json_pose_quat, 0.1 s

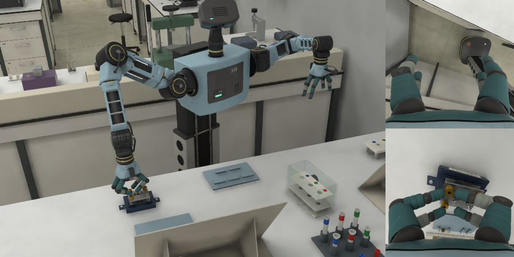R 218 -539 51, 14 -1 -99, 8 100 0, 14, tips 19 -15 109, 19 15 109, -19 15 109, -19 -15 109. L 278 402 211, 0 0 -100, 0 -100 0, 112, tips 19 66 131, 19 -66 131, -19 -66 131, -19 66 131. Base. Camera 1361 -1053 988, -72 50 -48, 59 81 -4
{"right": {"position": [0.218, -0.539, 0.051], "rotation": [0.069, 0.038, 0.997, -0.003], "gripper": 0.014, "thumb": [0.019, -0.015, 0.109], "index": [0.019, 0.015, 0.109], "middle": [-0.019, 0.015, 0.109], "ring": [-0.019, -0.015, 0.109]}, "left": {"position": [0.278, 0.402, 0.211], "rotation": [0.000, -1.000, 0.000, 0.001], "gripper": 0.112, "thumb": [0.019, 0.066, 0.131], "index": [0.019, -0.066, 0.131], "middle": [-0.019, -0.066, 0.131], "ring": [-0.019, 0.066, 0.131]}, "base": [0.000, 0.000, 0.000]}

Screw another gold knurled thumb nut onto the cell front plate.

{"right": {"position": [0.215, -0.525, 0.051], "rotation": [0.066, -0.306, 0.950, 0.021], "ring": [-0.019, -0.014, 0.108]}, "left": {"rotation": [0.001, -1.000, 0.000, 0.001]}}
